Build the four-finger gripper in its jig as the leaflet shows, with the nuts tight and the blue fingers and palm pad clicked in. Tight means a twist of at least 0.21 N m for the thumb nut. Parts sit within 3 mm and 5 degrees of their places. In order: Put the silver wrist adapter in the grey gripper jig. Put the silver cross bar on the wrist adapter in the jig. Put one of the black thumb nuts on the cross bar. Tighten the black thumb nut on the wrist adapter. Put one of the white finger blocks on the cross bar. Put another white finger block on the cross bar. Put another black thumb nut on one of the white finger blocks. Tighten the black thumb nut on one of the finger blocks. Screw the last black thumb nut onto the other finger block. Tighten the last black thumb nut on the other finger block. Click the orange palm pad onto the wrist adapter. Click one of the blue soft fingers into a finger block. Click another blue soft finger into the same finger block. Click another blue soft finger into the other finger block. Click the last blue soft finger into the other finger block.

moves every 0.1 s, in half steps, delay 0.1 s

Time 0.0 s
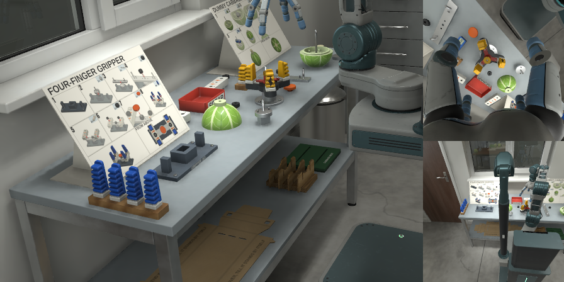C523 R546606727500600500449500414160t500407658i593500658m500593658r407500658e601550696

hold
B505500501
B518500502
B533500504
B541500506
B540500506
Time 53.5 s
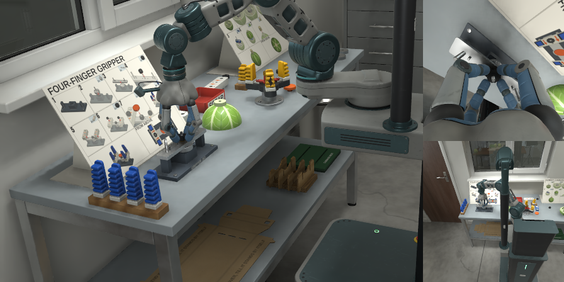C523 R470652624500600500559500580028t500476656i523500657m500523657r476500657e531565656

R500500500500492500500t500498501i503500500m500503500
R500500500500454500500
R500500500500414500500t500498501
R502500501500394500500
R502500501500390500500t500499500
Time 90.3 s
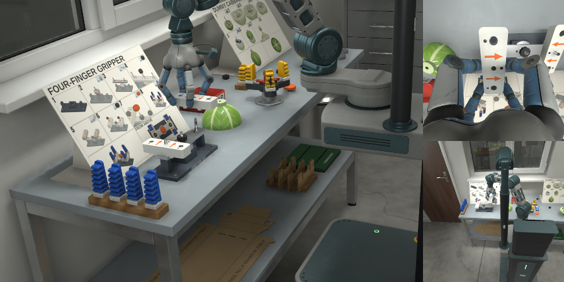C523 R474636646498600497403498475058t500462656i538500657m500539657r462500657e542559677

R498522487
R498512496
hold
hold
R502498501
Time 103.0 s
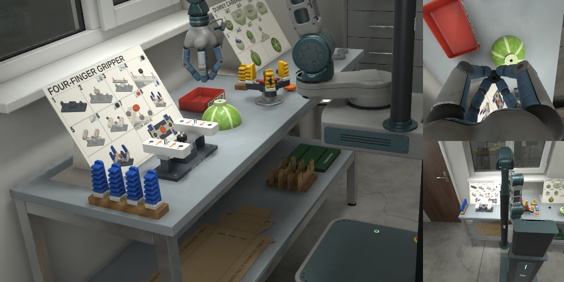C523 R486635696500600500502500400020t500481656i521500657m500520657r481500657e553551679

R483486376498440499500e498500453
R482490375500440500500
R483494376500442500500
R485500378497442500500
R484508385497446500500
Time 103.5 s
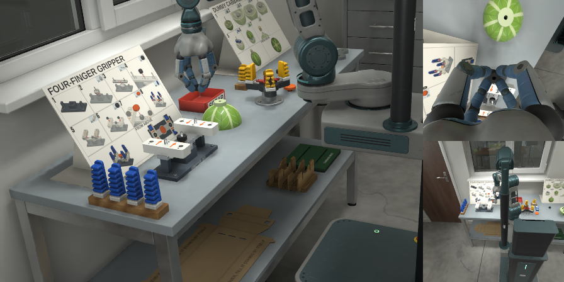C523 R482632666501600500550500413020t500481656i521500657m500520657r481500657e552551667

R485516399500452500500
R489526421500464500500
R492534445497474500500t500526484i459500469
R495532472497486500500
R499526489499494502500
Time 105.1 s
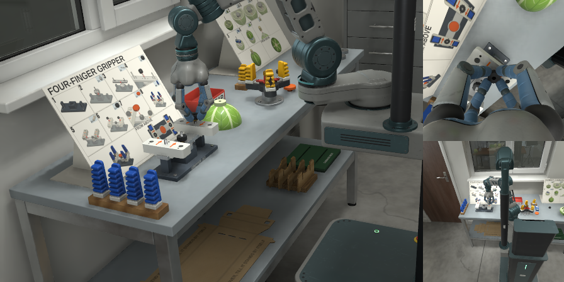C523 R479645640502600499581498442020t500481656i521500657m500520657r481500657e544554658

R502508501
hold
hold
R500502503500546500500
R500502503500592500500
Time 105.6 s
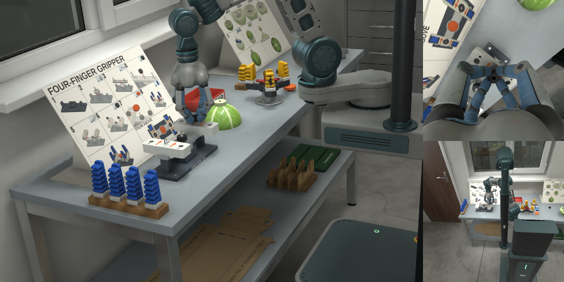C523 R479646640502600499579498439020t500481656i520500657m500520657r481500657e543554658

R502502501500612500500e507500480
R502502501500614500500
R502502501500614500500
R502502501498614499500
R502502501498614499500
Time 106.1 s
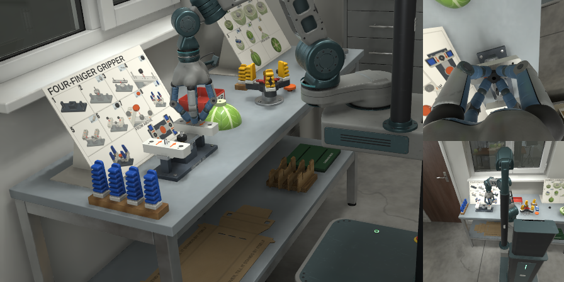C523 R479646640500600498490498401020t500481656i520500657m500520657r481500657e545554654

R502502501500614500500t500525485i459501469m501459468r540501469
R502502501500614500500
R500502500500614500500
R500502500500614500500
R500502500500614500500e504504477
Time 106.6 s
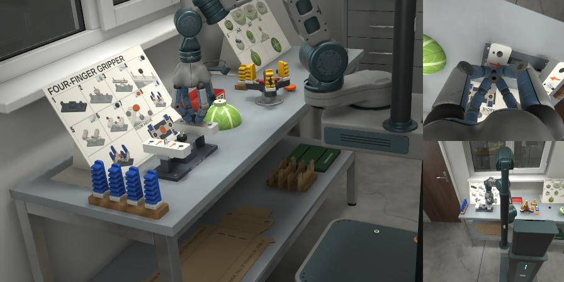C523 R479646640498600499409498459020t500481656i520500657m500520657r481500657e547554650

R500502500498614499500
R500502500500614500500
R500502500500614500500
R500502500500614500500
R500502500500614500500
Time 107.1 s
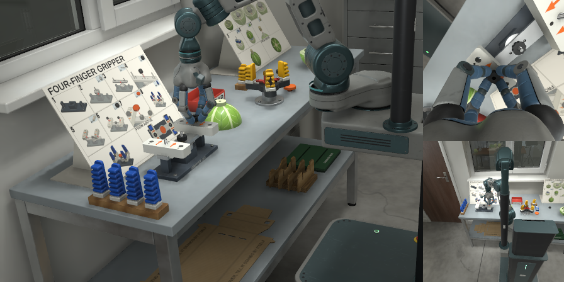C523 R480646640498600501419498558020t500481656i520500657m500520657r481500657e548555645

R498502499500614500500
R498502499499614502500
R499502502500614503500
R499502502500612500500
R499502502500612500500
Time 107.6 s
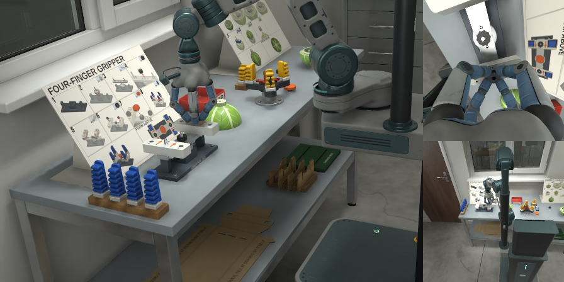C523 R480646640500600502500498600020t500481656i520500657m500520657r481500657e548556642

R499502502500614500500
R499502502500606500500t500519490i467501479m501467478r532501479
R499502502500568500500t500507497i488500494m500488494r512500494
Rt500499500i501500500m500501500r499500500
Rt500497500i503500500m500503500r497500500
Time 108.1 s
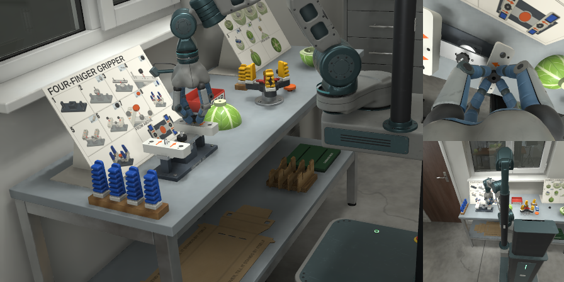C523 R479646640502600501579498561021t500480657i521500657m500521657r480500657e547558641

Rt500496500i504500500m500504500r496500500
hold
Ri501500500
Rt500498500i501500500r498500500
R500500500500492500500t500498500i501500500m500501500r498500500e501502493
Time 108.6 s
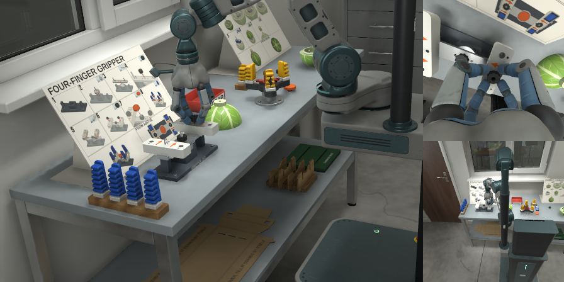C523 R479646640502600501579498561030t500476657i525500657m500525657r476500657e546558641

R500498500500454500500m500501500r498500500
R500496500497412500500t500498500i501500500m500501500
R500496503497392500500
R500498503497388500500m500501500
R501498498499386502500
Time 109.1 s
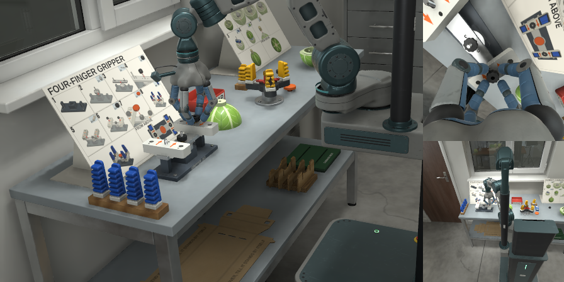C523 R479646641501600501537499593034t500473657i526500657m500526657r474500657e547557642

R500498500499386502500
R502500501500388500500
R502500501500388500500
R500500500500388500500e498500506
R500500500500388500500
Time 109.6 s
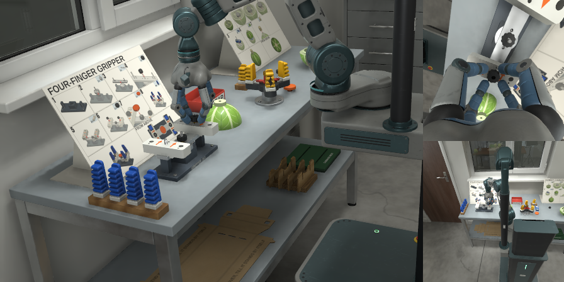C523 R479646640500600500430500571035t500473657i526500657m500527657r474500657e547555645

R500500500501388498500
R499500502501388498500
R499500502500388500500
R500500500500386500500
R502500501500386500500
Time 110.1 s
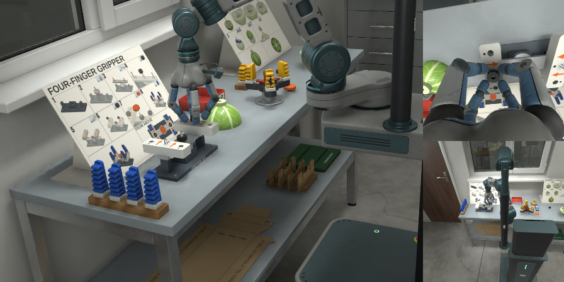C523 R479646640500600500403500475035t500473657i526500657m500527657r474500657e546555648

R500500500500388500500
R500498500500388500500
R500498500501388498500
R500500500501388498500e498500509
R500500500500388500500
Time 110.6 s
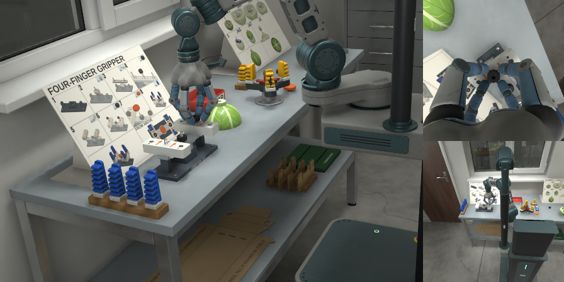C523 R479646640500600500473500404035t500473657i526500657m500527657r474500657e546554652

R500500500500388500500
R500500503500388500500
R500500500500388500500
R500500500500386500500
R500500500500386500500
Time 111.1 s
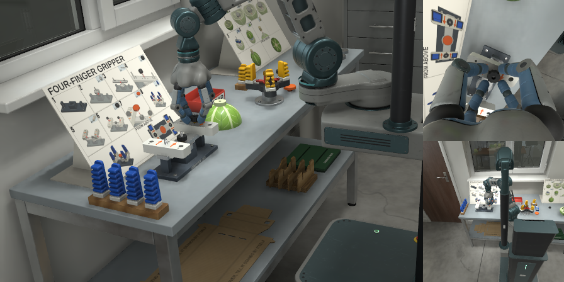C523 R479646640500600500570500429035t500473657i526500657m500527657r474500657e545554656

R500500500499396502500t500504500i496500500m500496500r504500500
R500498500499434502500e502498504
Rr504500500
Rt500504500i496500500m500496500r504500500
Ri496500500m500496500r504500500
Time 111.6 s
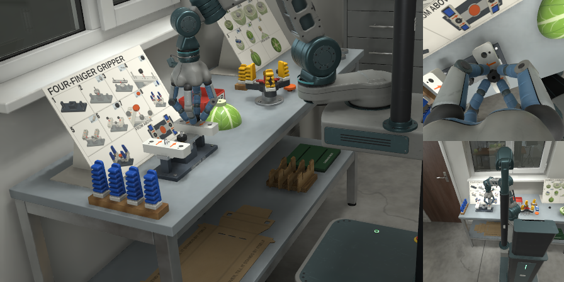C523 R479646640500600500598500482027t500477657i523500657m500523657r478500657e544554659

Rt500504500i501500500m500501500r504500500
Rt500504498i492500496m500491496r509500496
Rt500515491i475500485m500474485r525500485
Rt500519488i468500481m500468480r531500480
R502500501i470500482m500470481r529500481
Rt500518490m500470482
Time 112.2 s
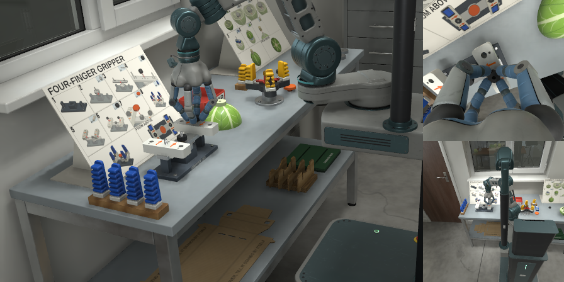C523 R479646640500600500598500481021t500480656i520500656m500521656r481500656e544554658

Rr529500481
Rt500520489i468500479m500468479r531500479
Ri467500479m500467479r532500479
Ri466500478m500466478r533500478
R500498500500506500500t500521488i465500477m500465477r534500477
R500498500500546500500t500522487i465500476m500465476r534500476
R499498502500588500500i464500475m500464475r535500475
R500498500500608500500t500524486i462500473m500462473r537500473
R500498500500612500500t500525485i460500471m500460471r539500471
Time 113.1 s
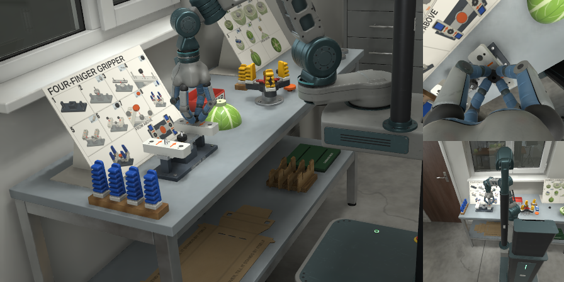C523 R479646640500600500587500451021t500480656i520500656m500521656r481500656e544554657

R500498500500614500500
R500498500500614500500
R500498500500612500500
R500498500500612500500e506502478
R500498500500612500500
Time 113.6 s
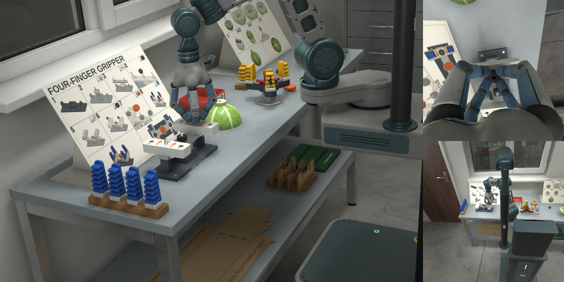C523 R479646640500600500511500401021t500480656i520500656m500520656r482500656e545554654

R500498500500612500500
R500498503500612500500
R500498500500614500500
R500498500500614500500
R500498500500612500500
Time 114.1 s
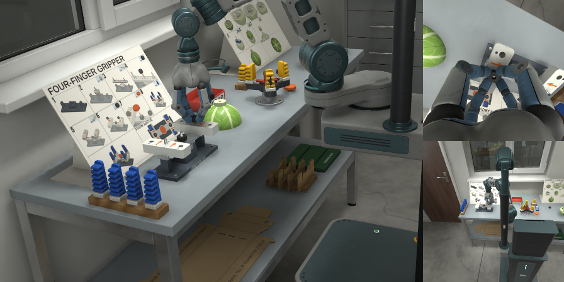C523 R479646640500600500414500449021t500480656i520500656m500520656r482500656e546555649

R500500500500612500500
R500500500500612500500
R500498500500612500500
R500498500500614500500
R500498500500614500500e505504483
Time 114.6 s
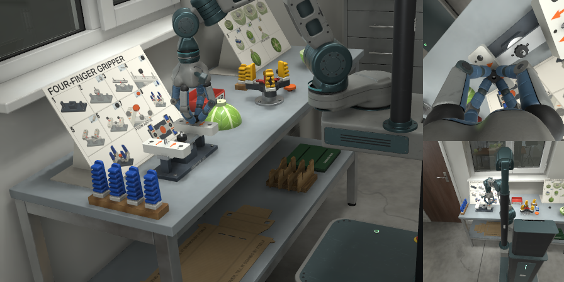C523 R479646640500600500413500549021t500480656i520500656m500520656r482500656e547555646

R500500500500612500500
R500500500500612500500
R500498500499612502500
R500498500500612500500
R500498500500612500500
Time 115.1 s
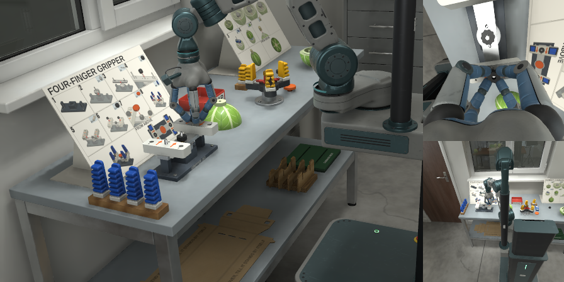C523 R479646640500600500499500600021t500480656i520500656m500520656r482500656e547556643

R500498500500614500500
R502498501500606500500t500519490i468500480m501469480r531500480
R502498501500566500500t500507497i488500495m500489495r511500495
R502498501500524500500t500499500i501500500m500501500r499500500
Rt500497500i503500500m500503500r497500500
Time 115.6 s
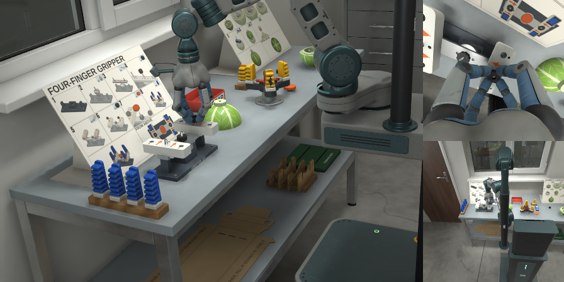C523 R479646640501600500576500565021t500480656i520500656m500521656r481500656e547557641

hold
hold
R500500500500492500500
R500500500500454500500
R500500500500412500500
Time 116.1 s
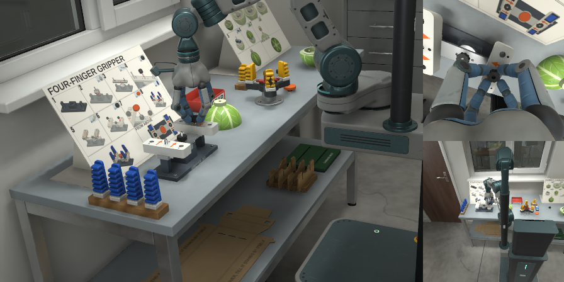C523 R479646640500600500578500563028t500477656i524500657m500524656r478500657e547557641

R499500502500392500500e500498503
R499500502500388500500
R500500500500386500500
R499500502500386500500
R500500500500388500500
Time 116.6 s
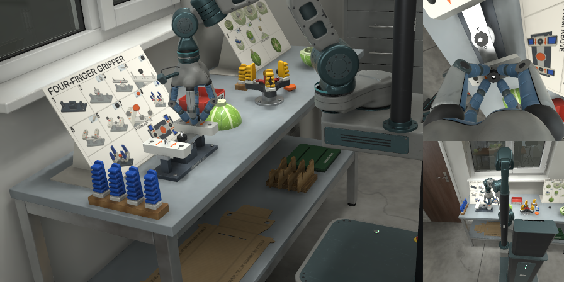C523 R479646640500600500495500600028t500477656i524500657m500524656r478500657e547556643

R501500498500388500500
R500500500500386500500
R499500502500386500500r500500499
R500500500500388500500
R500498500500388500500e499498507
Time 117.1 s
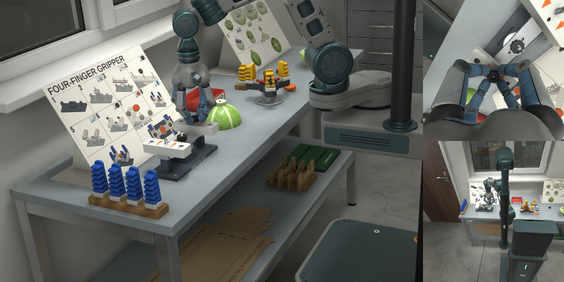C523 R479646640500600500411500545028t500477656i524500657m500524656r477500657e547555646

R500498500500388500500
R500500500501388498500i501500500m500501500r499500500
R502500501501386498500
R500500500500386500500
R500500500500388500500t500498501m500501501r498500501
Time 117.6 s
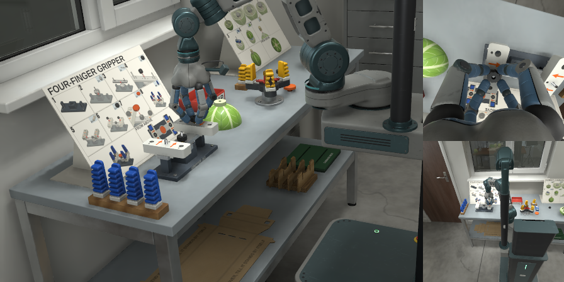C523 R479646640500600500416500445028t500477656i524500657m500524656r477500656e546554649

R500500500500388500500i501500501
R500500500500388500500t500498501m500502501r498500501
R500500500500388500500t500498500i502500500e498500509
R502500501500388500500t500498500i501500500r498500500
R501500498500386500500i501500500
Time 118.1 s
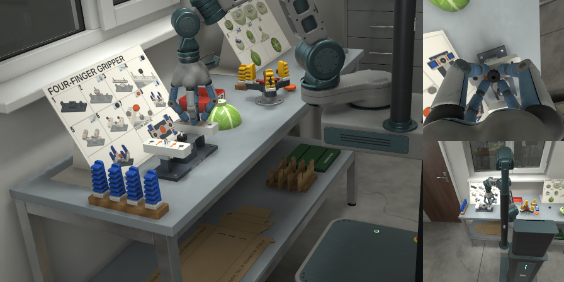C523 R479646641500600500505500400032t500474657i526500657m500526657r475500657e545554653

R502500501502386501500r499500500
R500500500502388501500
R500498500500388500500
R499498502500396500500t500504500i495500500m500495500r504500500
R500500500500434500500
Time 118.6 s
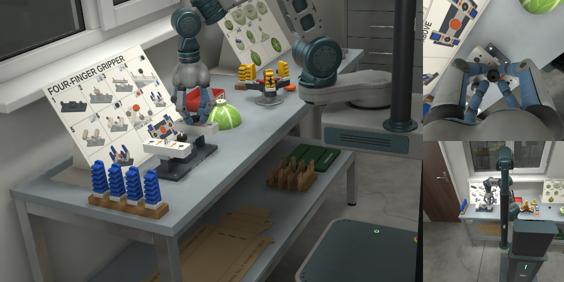C523 R479646640500600500589500455034t500473657i526500657m500526658r473500657e544554658

R501500498500476500500i495500500m500495500r504500500
R500500500500496500500t500504500i495500500m500495500r504500500
Ri501500500m500495500r504500501
Rt500499500i499500499m500498499r500500501
Rt500509495i482500491m500482491r516500492
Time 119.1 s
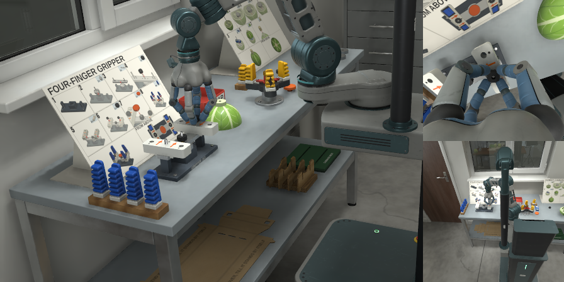C523 R479646640500600500599500483024t500478657i523500658m500521659r478500658e544554659

Rt500518490i468500482m500470481r529500482
Rt500520489i468500480m500468479r530500480
Rt500518490i469500481m500469480r529500481
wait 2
R500498500500546500500
R501498498500594500500
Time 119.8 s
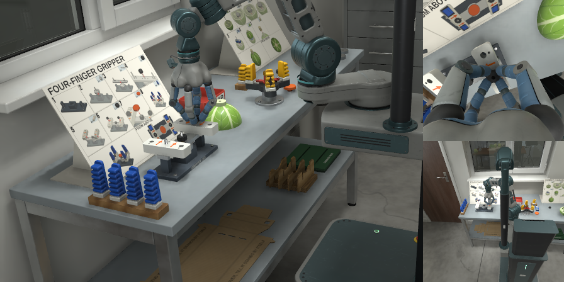C523 R479646640500600500598500479020t500480656i520500657m500519657r480500657e544554659

R501498498500612500500t500519490i467500479m500468479r531500480
R501498498500612500500t500522488i464500475m500464475r534500476e507498477
R500498500500614500500t500524485i460500471m500461471r538500472
R500498500500614500500t500525484i459500469m500459469r539500470
R499498502500612500500
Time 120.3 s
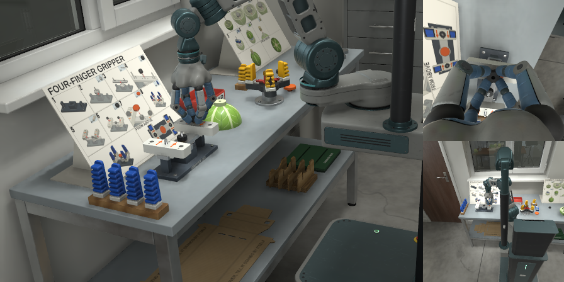C523 R480646640500600500542500409020t500480656i520500657m500519657r480500657e545554654

R499498502500612500500t500525485
R500498500500614500500
R500498500502614501500
R500498500500612500500
R499498502500612500500
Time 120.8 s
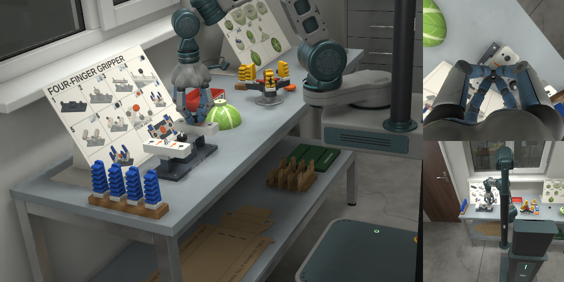C523 R479646640500600500434500425020t500480655i520500657m500519657r480500657e546554651

R499498502500612500500
R500498500500614500500e503504479
R500498500500614500500
R502498501500612500500
R500498503500612500500
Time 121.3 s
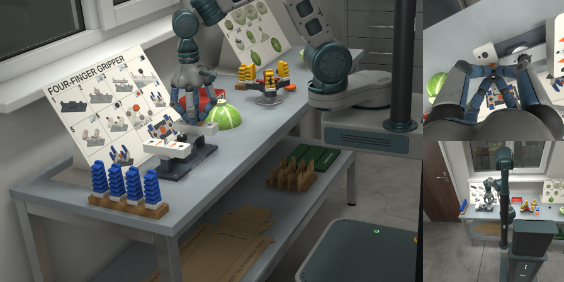C523 R479646640500600500402500519020t500480655i520500657m500519657r480500657e546555647

R502498501500614500500
R502498501500614500500
R502498501500612500500
R502498501500612500500
R502498501500612500500
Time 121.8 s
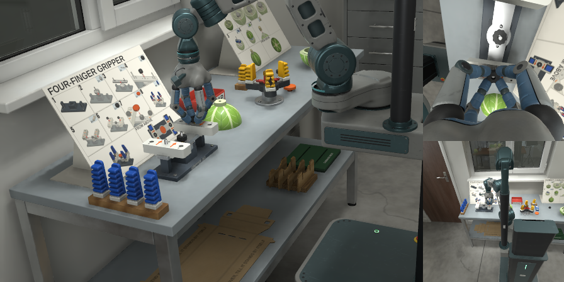C523 R479646641500600500468500595020t500480655i520500657m500519657r481500657e547556644

R502498501499612502500
R502498501499614502500
R503498500500614500500
R501498498498606499500t500519490i468500479m501468478r531500479
R502498501500566500500t500507497i488500494m500488494r512500494
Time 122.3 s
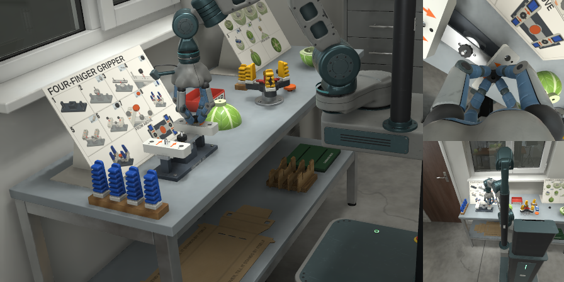C523 R479646641500600500565500576020t500480655i520500657m500519657r481500657e547557642

R502498501500524500500t500499500i501500500m500501500r499500500
Rt500497500i503500500m500503500r497500500
Ri503500500m500503500r497500500
hold
hold
hold
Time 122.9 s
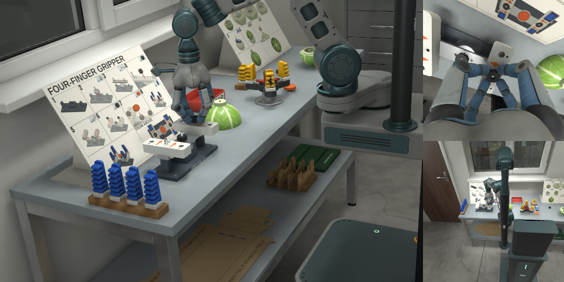C523 R480646641500600500579500561027t500476656i524500657m500522657r476500657e547557641

R500500500500492500500
R498500499500454500500e501502496
R498500499500412500500
R500500497500390500500
R500500500500386500500t500501500
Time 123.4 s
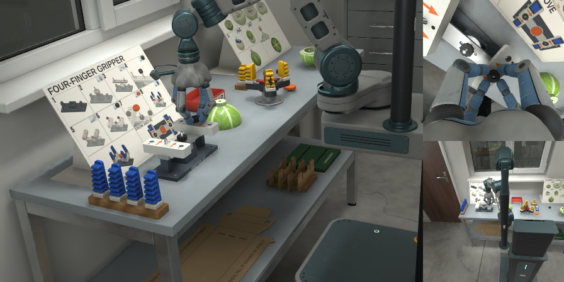C523 R479646640500600500555500584028t500476656i524500657m500523657r476500657e547557641

R500498500500388500500i501500500m500501500r499500500
R500500500500388500500t500500501i502500500m500503500r498500500
R500500500500388500500
R500500500500386500500t500498500
R500498500500386500500t500498500i501500500m500502500r499500500
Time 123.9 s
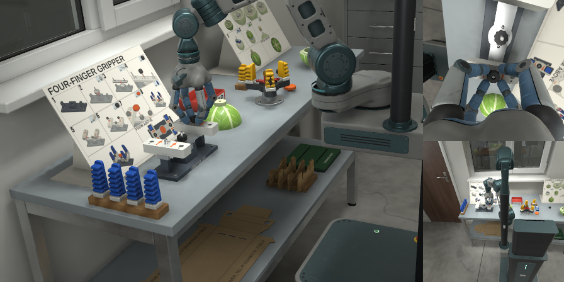C523 R479646640500600500455500589030t500476657i526500657m500525657r475500657e547556644

R500500500500388500500
R500500500500388500500t500498501r499500500e498500506
R499500502501388498500
R500500500501388498500
R500500503500388500500
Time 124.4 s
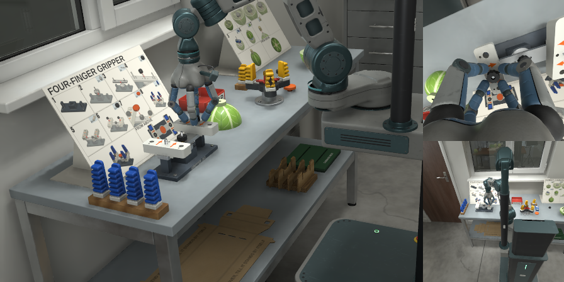C523 R479646640500600500400500495034t500473657i527500657m500527657r474500657e546555646

R502500501500386500500
R501500498500386500500
R500500500500388500500
R500498500500388500500
R500498500501388498500
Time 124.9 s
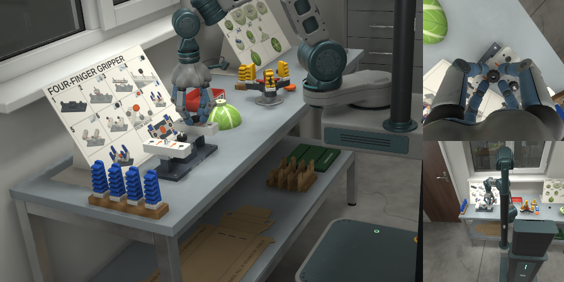C523 R479646640500600500455500411035t500473657i527500657m500527657r473500657e546554651

R500500500501388498500
R500500500500388500500e499500510
R500500500499386502500
R501500498500386500500
R502500501500388500500
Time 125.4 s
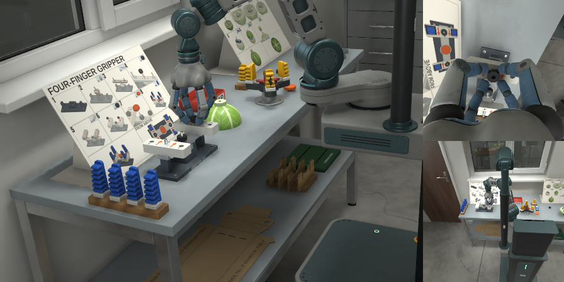C523 R479646640500600500555500416035t500473657i527500657m500527657r473500657e545554655

R500500500500388500500
R500500500500396500500t500505500i496500500m500495500r504500500
R500500500500434500500
Rt500505500i496500500m500495500
R500498500499496502500t500505500i495500500m500495500r504500500
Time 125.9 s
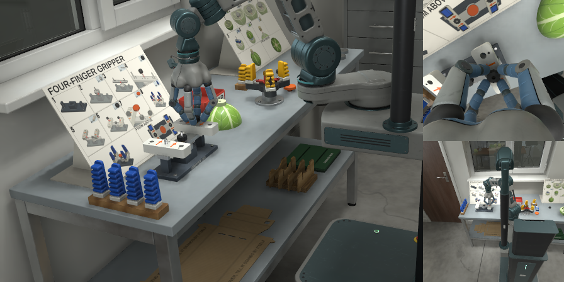C523 R479646640500600500598500483027t500477657i524500657m500523658r477500657e544555659

Rt500501500m500495500r504500500
Rt500499500i501500500m500499500
Rt500507496i491500495m500490495r508500496
Rt500519490i474500485m500474484r524500486
Rt500523487i467500480m500468479r530500481
Rt500521488i469500481m500469480
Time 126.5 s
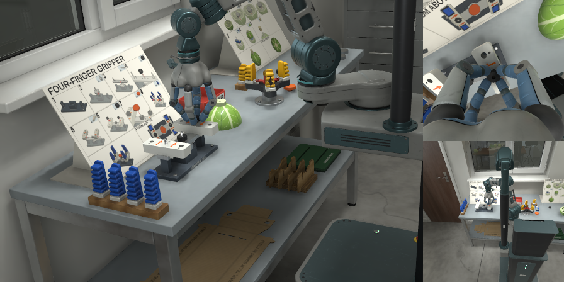C523 R479646640500600500599500483021t500480657i521500657m500520657r480500657e544554659

Rt500521489
Ri470500482
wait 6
R500496500500546500500
R500496500500594500500e504498480
R501498498500612500500t500522488i468500480m500467479r530500480
R501498498500612500500t500524486i465500476m500464475r534500477
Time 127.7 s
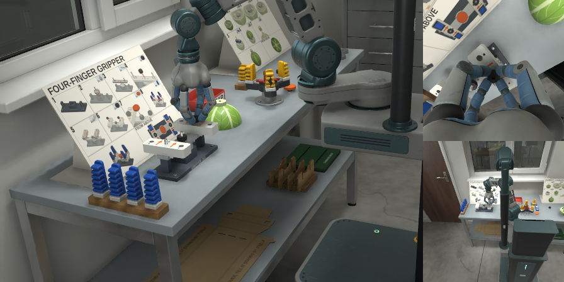C523 R479646640500600500592500461020t500480657i520500657m500520657r480500656e544554657

R499498502500612500500t500527484i461500473m500460471r537500473
R499496502500614500500t500528483i460500471m500459469r539500471
R500496500500614500500
R500498500500612500500
R500498500500612500500
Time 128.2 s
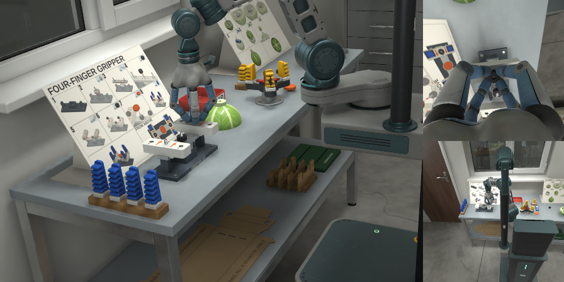C523 R479646640500600500502500400020t500481656i520500657m500520657r481500656e545554653

R500498500500612500500
R502498501500612500500e504502480
R502498501500614500500
R500496500500614500500
R499496502500612500500
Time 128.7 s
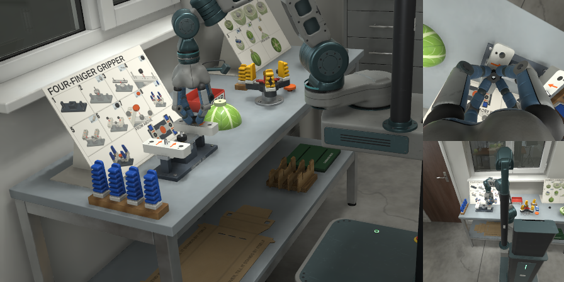C523 R479646640500600500414500448020t500481656i520500657m500520657r481500656e546555649

R502498501499612502500
R502498501499612502500
R500498500500612500500
R499498502500614500500
R500496500500614500500
